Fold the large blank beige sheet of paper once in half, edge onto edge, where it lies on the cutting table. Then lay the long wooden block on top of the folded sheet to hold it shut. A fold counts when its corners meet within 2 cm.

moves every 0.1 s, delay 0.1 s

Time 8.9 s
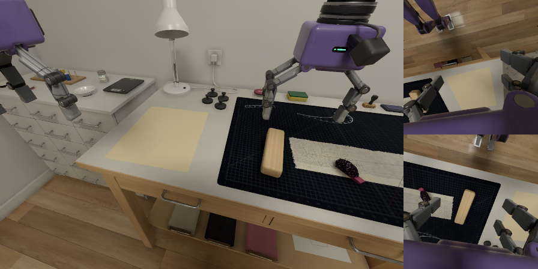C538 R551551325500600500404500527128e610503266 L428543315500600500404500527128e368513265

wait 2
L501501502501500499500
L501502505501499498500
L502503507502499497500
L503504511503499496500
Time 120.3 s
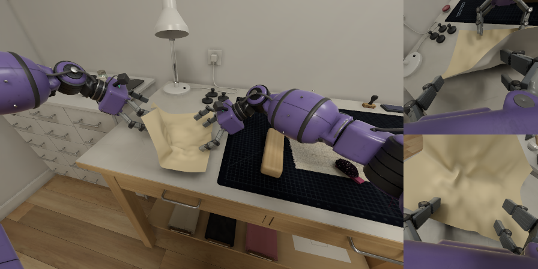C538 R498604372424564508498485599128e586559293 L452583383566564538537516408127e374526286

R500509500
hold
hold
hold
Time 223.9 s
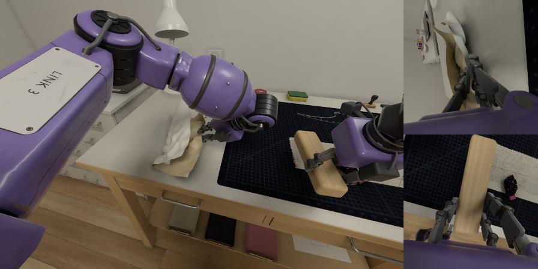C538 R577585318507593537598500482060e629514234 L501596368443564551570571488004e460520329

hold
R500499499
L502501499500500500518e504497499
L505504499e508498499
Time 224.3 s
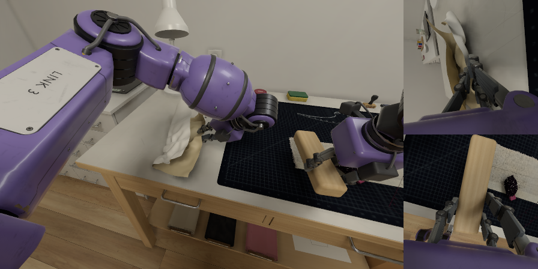C538 R577585317507593537598500482060e629514233 L501596368443564551570571488004e460520329

L510500496e512492497
L512492491e517483494
L513484489500500499500e514476492
L512482488499500498500e510480493
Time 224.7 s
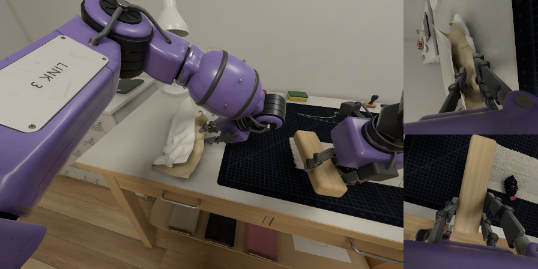C538 R577586317507593537598500482060e629514233 L506593365443565551570571488022e466514327

L510477492499500495500e498482495
L507475495498500490500e483481496
L504469499498500485500
L501466502497500482500
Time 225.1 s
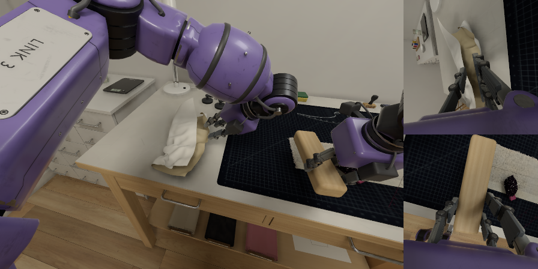C538 R577586317507593537598500482060e629514233 L509582363453573549579560487022e460505325

L495466507497499479503
L489472514497499477500
L481478521498499475508
L474484527499498473500
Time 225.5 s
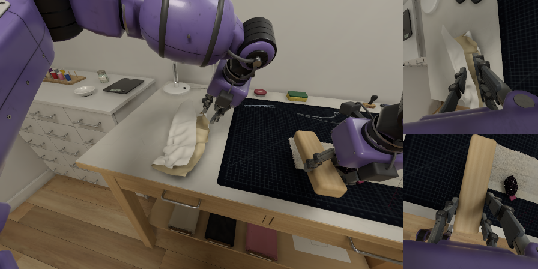C538 R577586317507593537598500482060e629514233 L505570368480587546595529486027e436502322

L470487531499498471508
L469489533499498471500
R500499500 L469488533499498471505e443515476
L469488533499498471500e451514475
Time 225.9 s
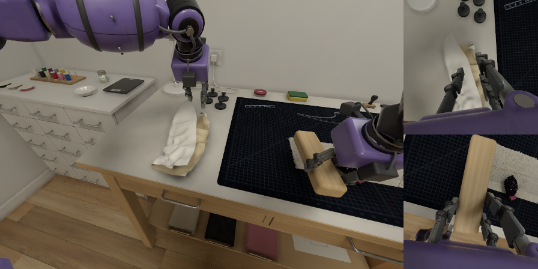C538 R577586317507593537598500482060e629514233 L492564382517588544598487489040e408508313

L476490526500498477500
L488495513500499489500
L498500503
hold
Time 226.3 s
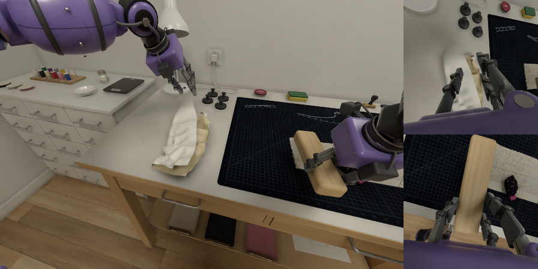C538 R577586317507593537598500482060e629514234 L486561389535583544594466490040e399511308

hold
L499500499
hold
L500500499
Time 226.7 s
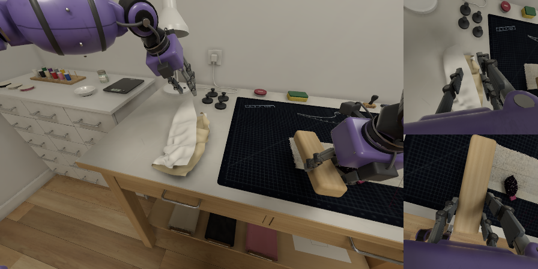C538 R577586317507593537598500482060e630514233 L486561389534583544594467491040e399511308

hold
hold
hold
L510509491496499514500
L521519483492498528503
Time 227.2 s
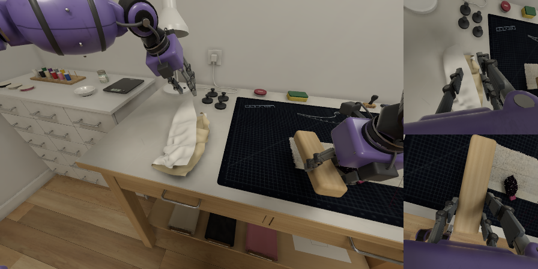C538 R578586317507593537598500482060e630514233 L485562389532584543595469491040e403510311

L529521480491498534500
L527521480491498534500
L523520481491498534500e583491523
L520521483492497533500
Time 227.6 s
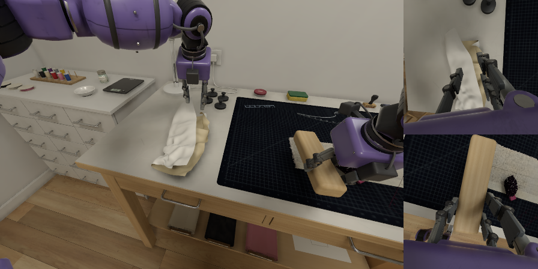C538 R577586317507593537598500482060e629514233 L496571380487594531599516495043e434505323

L515522488493497530500
L508526493495498526500
L500527498497498522500
L495526501498498520500
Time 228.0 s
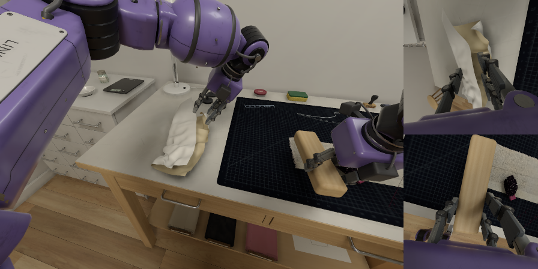C538 R577586317507593537598500482060e629514233 L501581376447582521584555495043e462512327

L492521502499499515500
L490515502499499510500e518510500
L487509502500499505500e508497498
L485505502500500502500
